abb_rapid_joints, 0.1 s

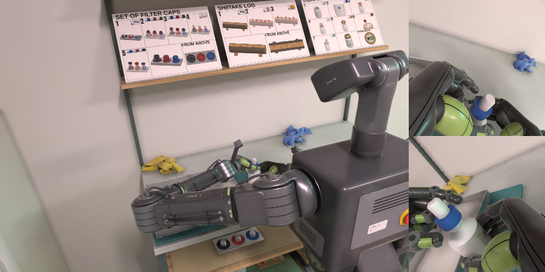R joints 25 27 -46 114 -147 35 -98, 454 60 80, 0 94 -35, 100 0 0, 43, tips 15 17 124, 20 75 125, 4 76 125, -12 74 121, -27 72 110. L joints 68 62 -83 128 28 -29 124, 455 68 145, 9 -88 -47, -99 -11 2, 34, tips 15 -13 125, 15 -80 126, 6 -44 74, -10 -40 66, -22 -40 59. Torso joints 406. Base. Camera -378 480 699, 88 -23 -41, -29 -95 -9
T_ROB_R: MoveAbsJ [24.5,26.9,-45.9,113.5,-146.6,34.6,-97.9], vmax, fine, tool0;
T_ROB_R: g_MoveTo 42.7;
T_ROB_R: Set_thumb [14.7,17.4,124.2];
T_ROB_R: Set_index [20.5,74.6,125.1];
T_ROB_R: Set_middle [3.9,75.7,124.9];
T_ROB_R: Set_ring [-11.8,74.4,121.3];
T_ROB_R: Set_little [-27.4,72.0,109.6];
T_ROB_L: MoveAbsJ [67.5,62.3,-83.1,127.8,27.5,-28.6,124.4], vmax, fine, tool0;
T_ROB_L: g_MoveTo 34.1;
T_ROB_L: Set_thumb [15.3,-12.8,124.7];
T_ROB_L: Set_index [15.4,-80.0,125.6];
T_ROB_L: Set_middle [6.4,-43.7,74.2];
T_ROB_L: Set_ring [-10.3,-40.1,65.8];
T_ROB_L: Set_little [-21.6,-39.5,59.0];
Set_torso [405.8];
Set_base [0.0,0.0,0.0];

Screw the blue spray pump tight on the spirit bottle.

T_ROB_R: MoveAbsJ [24.5,27.0,-46.0,113.4,-146.5,34.4,-97.9], vmax, fine, tool0;
T_ROB_R: g_MoveTo 27.9;
T_ROB_R: Set_thumb [15.6,40.4,119.2];
T_ROB_R: Set_index [19.8,62.3,122.7];
T_ROB_R: Set_middle [4.2,69.5,124.1];
T_ROB_R: Set_ring [-12.1,70.5,120.9];
T_ROB_R: Set_little [-27.4,71.8,109.5];
T_ROB_L: MoveAbsJ [78.1,59.7,-89.0,129.0,36.6,-38.5,117.6], vmax, fine, tool0;
T_ROB_L: g_MoveTo 34.4;
T_ROB_L: Set_thumb [15.4,-12.9,124.7];
T_ROB_L: Set_index [15.5,-80.8,125.6];
T_ROB_L: Set_middle [6.5,-43.7,74.3];
T_ROB_L: Set_ring [-10.3,-40.8,65.0];
T_ROB_L: Set_little [-21.4,-39.5,58.8];
Set_base [0.0,-0.1,0.0];
